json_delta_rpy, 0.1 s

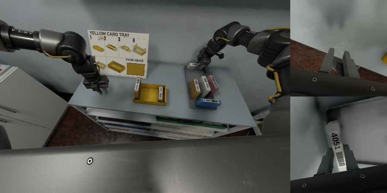R 711 -447 74, 34 -4 -94, -94 10 -34, 24. L 462 231 97, 0 0 -100, 3 -100 0, 22. Base. Head -3 58. Camera 119 -4 581, 53 -3 -85, -5 -100 0

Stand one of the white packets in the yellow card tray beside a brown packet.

{"right": {"position": {"x": -1.4, "y": 0.6, "z": 4.0}, "rotation": {"roll": -0.3, "pitch": 0.1, "yaw": 0.9}, "grip": 0.17}}
